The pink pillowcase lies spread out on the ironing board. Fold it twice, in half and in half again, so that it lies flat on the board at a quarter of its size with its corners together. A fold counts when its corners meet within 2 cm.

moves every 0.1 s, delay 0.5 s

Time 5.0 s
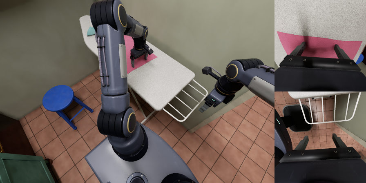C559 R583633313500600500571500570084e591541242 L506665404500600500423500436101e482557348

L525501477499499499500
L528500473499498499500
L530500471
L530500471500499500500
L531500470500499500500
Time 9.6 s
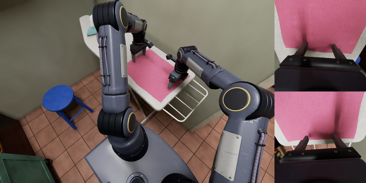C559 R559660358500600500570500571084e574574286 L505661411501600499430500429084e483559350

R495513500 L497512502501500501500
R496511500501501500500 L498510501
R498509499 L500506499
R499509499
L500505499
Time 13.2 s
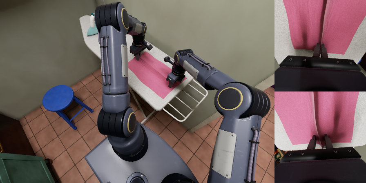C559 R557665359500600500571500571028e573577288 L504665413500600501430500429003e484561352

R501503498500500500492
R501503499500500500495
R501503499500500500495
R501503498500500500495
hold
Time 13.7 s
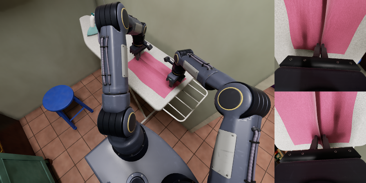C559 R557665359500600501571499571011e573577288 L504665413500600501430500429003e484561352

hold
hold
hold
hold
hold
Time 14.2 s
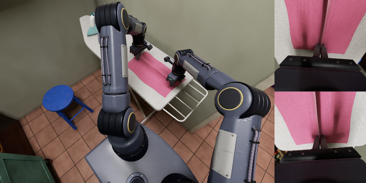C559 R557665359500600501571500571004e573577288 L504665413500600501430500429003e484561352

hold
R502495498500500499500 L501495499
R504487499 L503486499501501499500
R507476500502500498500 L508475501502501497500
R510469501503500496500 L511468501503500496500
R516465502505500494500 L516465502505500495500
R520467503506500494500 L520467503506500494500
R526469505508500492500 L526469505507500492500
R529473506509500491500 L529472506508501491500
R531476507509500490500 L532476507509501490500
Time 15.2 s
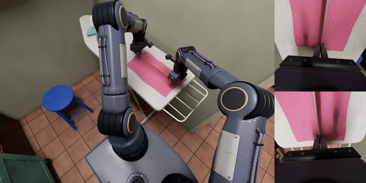C559 R559659359502600502571497571004e573574286 L506659413502600502429503429003e483558349

R534479507510501489500 L535479507510501489500
R535482507511501488500 L536483508511500488500
R535485507511500488500 L536486507511500488500
R530489506509500490500 L531489506509500490500
R524493505507500493500 L525492504507501492500
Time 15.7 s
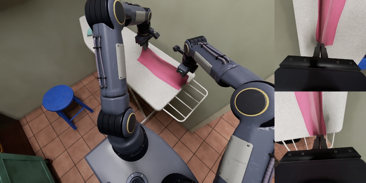C559 R571644363515598515569479569004e574564280 L518643416515598514430520431003e481552343

R514496502504500496500 L513496502
R505498499502500498500 L504498500502500498500
hold
hold
hold
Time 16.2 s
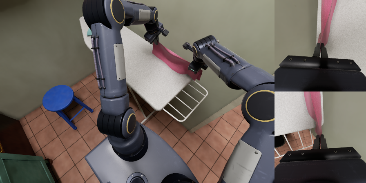C559 R587636367532589531564455563004e574558275 L535636421532590531436544437003e481550341

hold
hold
R500499499
hold
hold
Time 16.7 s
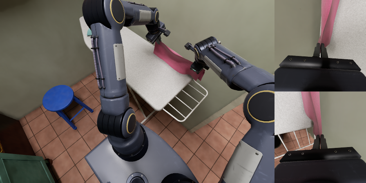C559 R590636368534588534562452562004e574557274 L537636421535588533437548439003e481550341

hold
hold
hold
hold
hold
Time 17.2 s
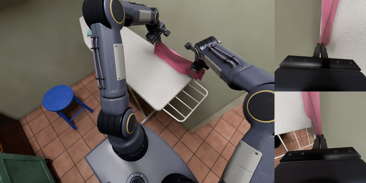C559 R590636368534588534562452562004e574557274 L537636421535588533437548439003e481550341

hold
hold
hold
hold
hold
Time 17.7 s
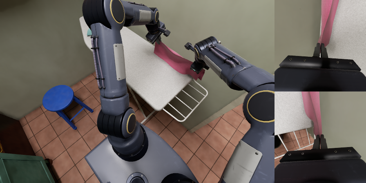C559 R590636368534588533562452562004e574557274 L537636421535588533437548439003e481550341

hold
R495505494501500499500 L495505494501500499500
R490511488502500498500 L489511488502500498500
R484517483503500497500 L483516483503500497500
R481518481504500496500 L481518481504500497500
R480520480504500496500 L480520480504500496500
R479521480504500496500 L479520479504500496500
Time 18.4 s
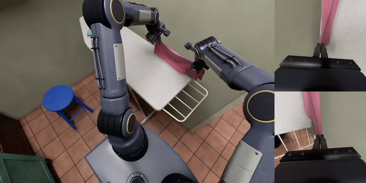C559 R590636368534588533562452562004e574557274 L537636421535588533437548439003e481550341

R479521479504500496500 L478520479505500496500
R478520479504500496500 L479520479505500496500
R478520478504500496500 L478520478504500496500
R479518478504500496500 L478518479504500496500
R479517478504500496500 L479517479504500495500
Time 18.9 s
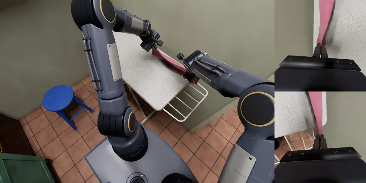C559 R582644361539584538560446559004e566553272 L530644414539584537440554441003e474548338

R479516479504500496500 L479516479504500495500
R482512483503500496500 L482512482503500496500
R488508487502501497500 L487507487503500498500
R494505492 L493504493
L498501497
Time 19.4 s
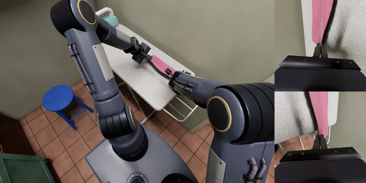C559 R572655350544578544556438555004e549552271 L519655404544578544444562446003e460551336

hold
hold
hold
R500499498501500500519 L499499499500500500519
hold
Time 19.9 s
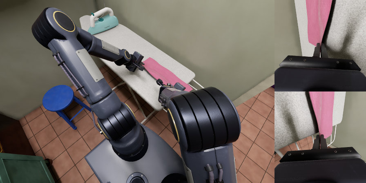C559 R564660343549573547552432551004e532554269 L512660396548573548447568449003e445558334

hold
R500499499
hold
hold
R499498498 L499498498
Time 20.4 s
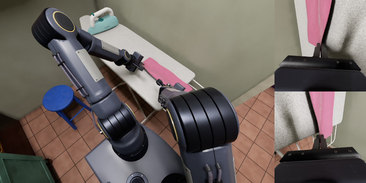C559 R564661343549573548552432551004e532554268 L512661396548573548447568449003e445558334

R495493494 L496492494
R491485489 L491484489
R490477482 L489476486498499501500
R493472476500499500503 L490473486495499503503
R507476472 L500478492491498506500
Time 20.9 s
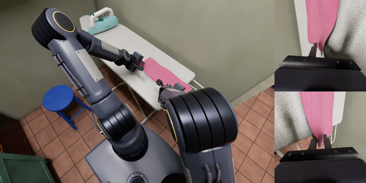C559 R564661343549573548552432551023e531555268 L512661396548573548447568449022e445558334

R521481470e516479476 L508484499489497508500
R532484468500501500506e518481476 L515486504488496509500e541482501
R537485466e518482475 L516487505486496511500e530491507
R539487464500500500504e516484475 L516489505485495512500
R541489463e516485475 L519489504486493513500
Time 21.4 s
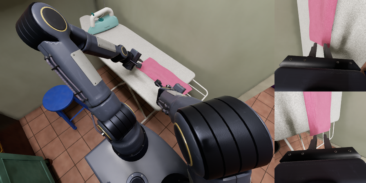C559 R561652337549573548552432551023e533547260 L508652392547576546446565446022e446551324

R543490462500500500506e516487476 L523489500487491513506
R542492462 L526489494490489513500
R541493462500500500506 L528491488493487512505
R542494461 L532492483496485512500
R543494462500500499507 L534493479499483511506
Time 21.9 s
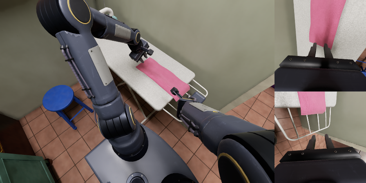C559 R578644319548573548552432551033e541537248 L515645394528592527442539429025e463543326

R543494462 L534494475501483509500
R543494462500501499507 L534495472503482508505
R541495463 L533496471506482507500
R541495463500500500506e524502464 L532496471508483507506
R542495462 L532497469509483506500
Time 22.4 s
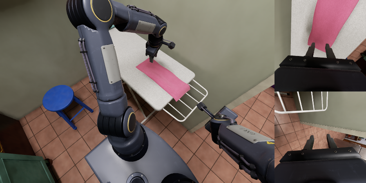C559 R600640301548573548552432551051e554531235 L529641390503599517453516413042e475545334

R541495462500500500507 L531497469510483505505
R541495463 L530498469511484504500
R535496469500500499506 L525499473510487503505
R524497478 L518500480507491501500
R515498486 L511500488505493501500
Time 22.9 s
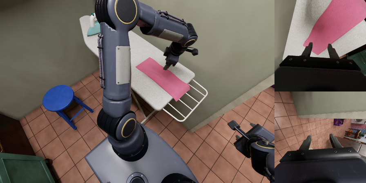C559 R622638283548573548552432551065e573530216 L546639377483596523479519404053e491545336

R510499490 L508501491504494501500
R511499490 L508501490504495501500
R512498489500501500503 L509500489505495500505
R511498489 L511500487506494501500
R509498490500500500500 L513502485507492501500e522508496
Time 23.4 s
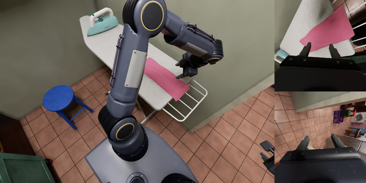C559 R639636268548573549552432551078e579532201 L559639365472590533499534406063e508547333

R509499491 L514504484508491501504
R507498492 L515505481510490501500
R503498496 L517507478512488501503
L517511478514487501500
L516514479515487501503
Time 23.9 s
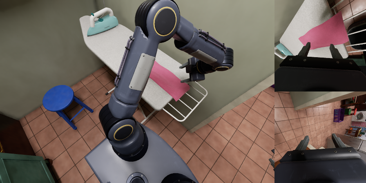C559 R645635263549573548552432551081e581533198 L564639359466586537508542410068e516548331

L513516481515488500500
L510519482516488499500
L506524485516489499500
L502527488516490499500
L499528492515491499500
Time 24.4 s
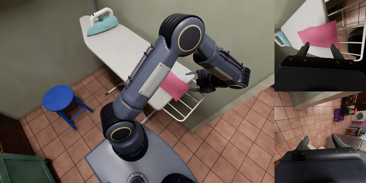C559 R647635261549573548552432551081e581534196 L573643349455577546524560424078e532554325

L496525495512493499500
L496517498507495499500
L497508499503498499500
hold
hold
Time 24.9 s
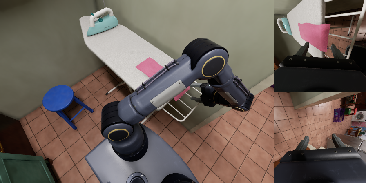C559 R647635261549573548552432551081e581534195 L577655342445562556537578450078e549565315

hold
hold
hold
R498500501 L498500501
hold
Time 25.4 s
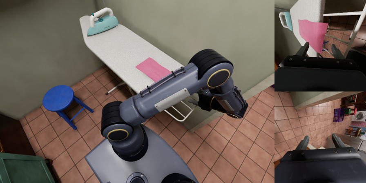C559 R647635261549573548552432551081e581534195 L577661341443557558540582459078e555572312

hold
L498499501
hold
L498501501
L495506504
L491511508
L487513512e499505511
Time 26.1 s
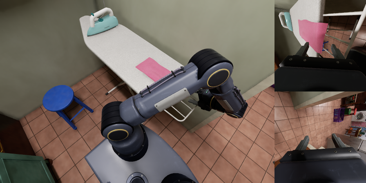C559 R647635262548573548552432551081e582534196 L576661341443557558540582459078e555572312

L485512513e497504512
L485507514
L484503515
L485498516
L485494514
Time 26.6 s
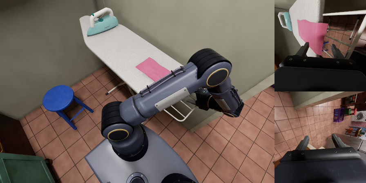C559 R647635262548573548552432551081e582534196 L574664343443557558540582459078e555572313

L490487509
L495481504
L498479501
L499481500
L499488499
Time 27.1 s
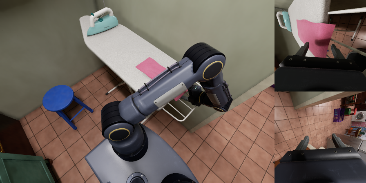C559 R647635261549573548552432551081e581534196 L567666351443557558540582459078e552572318

hold
hold
L499500500500500500460
L499500501500500500460
L499500500500500500460
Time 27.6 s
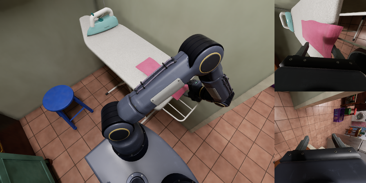C559 R647635261549573548552432551081e581534196 L565658352443558558540582459078e548565319

hold
L498499500500500500460
L498499500500500500460
L499500500500500500461
L499500500
